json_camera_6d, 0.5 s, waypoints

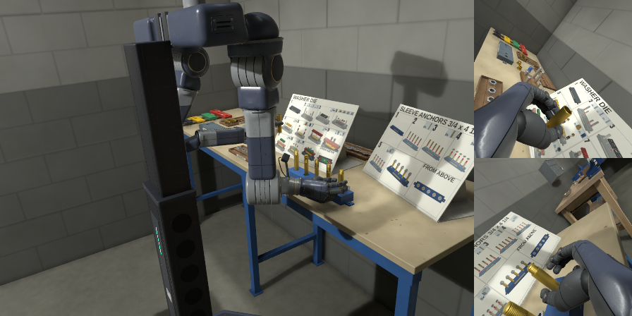R 351 84 1171, 89 -11 44, 45 26 -85, 33, tips 15 23 125, 23 70 126, 7 71 126, -10 41 65, -22 40 58. L 179 -155 1466, 87 -6 49, 48 35 -81, 15, tips 14 -32 124, 23 -63 125, 6 -62 125, -10 -42 58, -22 -41 52. Base. Camera 595, -8 -93 -35
{"right": {"position": [0.351, 0.084, 1.171], "rotation": [0.019, -0.959, -0.283, 0.454, 0.260, -0.852], "gripper": 0.033, "thumb": [0.015, 0.023, 0.125], "index": [0.023, 0.070, 0.126], "middle": [0.007, 0.071, 0.126], "ring": [-0.010, 0.041, 0.065], "little": [-0.022, 0.040, 0.058]}, "left": {"position": [0.179, -0.155, 1.466], "rotation": [0.121, -0.936, -0.329, 0.476, 0.346, -0.809], "gripper": 0.015, "thumb": [0.014, -0.032, 0.124], "index": [0.023, -0.063, 0.125], "middle": [0.006, -0.062, 0.125], "ring": [-0.010, -0.042, 0.058], "little": [-0.022, -0.041, 0.052]}, "base": [0.000, 0.000, 0.000]}

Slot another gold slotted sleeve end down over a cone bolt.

{"right": {"position": [0.306, 0.057, 1.127], "rotation": [0.065, -0.961, -0.267, 0.448, 0.267, -0.853], "gripper": 0.034, "thumb": [0.015, 0.023, 0.125], "index": [0.023, 0.071, 0.126], "middle": [0.006, 0.072, 0.126], "ring": [-0.010, 0.041, 0.065], "little": [-0.021, 0.039, 0.060]}, "left": {"position": [0.179, -0.155, 1.466], "rotation": [0.121, -0.936, -0.330, 0.476, 0.346, -0.809], "gripper": 0.000, "thumb": [0.014, -0.038, 0.123], "index": [0.023, -0.061, 0.125], "middle": [0.006, -0.057, 0.123], "ring": [-0.010, -0.041, 0.058], "little": [-0.021, -0.040, 0.053]}, "base": [0.000, 0.000, 0.000]}
